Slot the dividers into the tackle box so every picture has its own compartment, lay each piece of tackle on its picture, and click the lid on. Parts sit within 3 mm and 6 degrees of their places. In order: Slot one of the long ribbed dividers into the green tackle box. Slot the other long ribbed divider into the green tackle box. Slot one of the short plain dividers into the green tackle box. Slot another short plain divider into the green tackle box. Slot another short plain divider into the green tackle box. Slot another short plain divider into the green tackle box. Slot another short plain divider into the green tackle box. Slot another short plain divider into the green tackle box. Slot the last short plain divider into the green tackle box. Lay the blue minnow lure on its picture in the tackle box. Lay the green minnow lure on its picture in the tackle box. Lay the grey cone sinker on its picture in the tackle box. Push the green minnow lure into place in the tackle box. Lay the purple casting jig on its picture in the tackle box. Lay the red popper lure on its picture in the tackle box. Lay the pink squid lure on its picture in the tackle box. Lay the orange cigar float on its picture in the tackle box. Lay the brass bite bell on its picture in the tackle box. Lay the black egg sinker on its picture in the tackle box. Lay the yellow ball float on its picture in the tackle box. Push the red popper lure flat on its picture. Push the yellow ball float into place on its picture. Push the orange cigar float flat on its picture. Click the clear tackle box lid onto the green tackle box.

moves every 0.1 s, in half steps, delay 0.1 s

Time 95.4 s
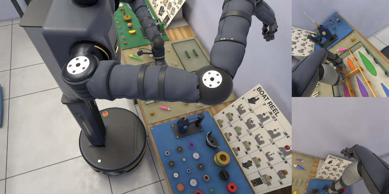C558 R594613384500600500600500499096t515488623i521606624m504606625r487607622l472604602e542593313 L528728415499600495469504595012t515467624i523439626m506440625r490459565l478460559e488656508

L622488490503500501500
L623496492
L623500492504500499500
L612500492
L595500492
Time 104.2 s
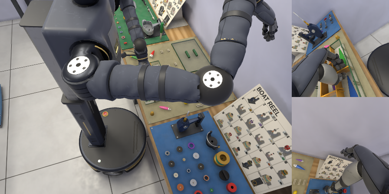C558 R594613384500600500600500499096t515488623i521606624m504606625r487607622l472604602e542593313 L504739422501600494465506593010t515466624i524440625m506441625r490460561l479460555e473654513

L500478500r500500502l500500502
L500464500r500500502
L499456498r500500502
L500464500r500500502l500500502
L500480500r500500502
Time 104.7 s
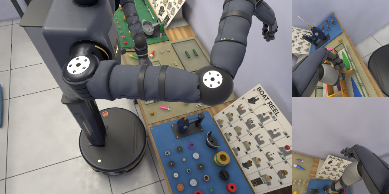C558 R594613384500600500600500499096t515488623i521606624m504606625r487607622l472604602e542593313 L504731421501600494465506593011t515466624i524440625m506440625r490459564l478460558e473651515

L500492500
Ll501501501
hold
L500500500
Lt500501500
Lt500505501i500493502m500503498
Lt500519503i499478503m499513486
Lt500534502i495465501m499517467
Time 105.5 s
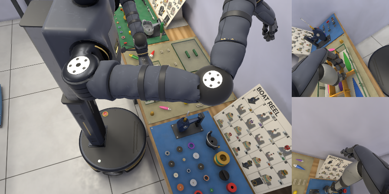C558 R594613384500600500600500499096t515488623i521606624m504606625r487607622l472604602e542593313 L504730422501600494465506593013t515467624i524438626m506441624r490460566l479461560e473649516

Lt500539498i495464497m500511458
Lt501529496i493475495m501502466
Lm501499482
Lm501500493
hold
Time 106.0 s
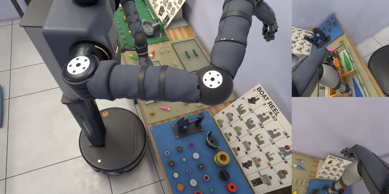C558 R594613384500600500600500499096t515488623i521606624m504606625r487607622l472604602e542593313 L504730422501600494465506593070t515510624i516395624m506456577r490460566l479461560e473649516

L499500503t500492501i500504501
L499500513500508500500t500485501i500512502
L498500529500516500500t500485499
L499500548500524500500t499488494i499514496
L497500561500530500500t500489488i500511491
